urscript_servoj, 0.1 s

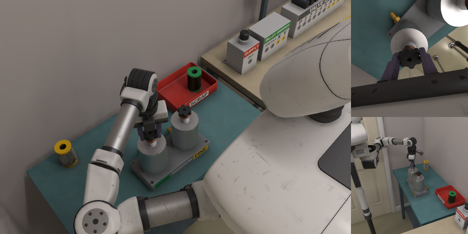R joints -67 91 77 130 81 99 151, 601 16 203, 0 0 -100, -56 -83 0, 40. Torso joints 671. Base. Camera 63 400 1091, 46 -42 -78, -71 -70 -4
servoj([-1.1717, 1.5801, 1.3480, 2.2675, 1.4186, 1.7335, 2.6294])
rq_move(162)
set_torso([0.671])
set_base([0.000, 0.000, 0.0000])

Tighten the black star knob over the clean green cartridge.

servoj([-1.1718, 1.5800, 1.3479, 2.2675, 1.4186, 1.7333, 2.6332])
rq_move(252)
set_base([0.000, 0.000, -0.0001])
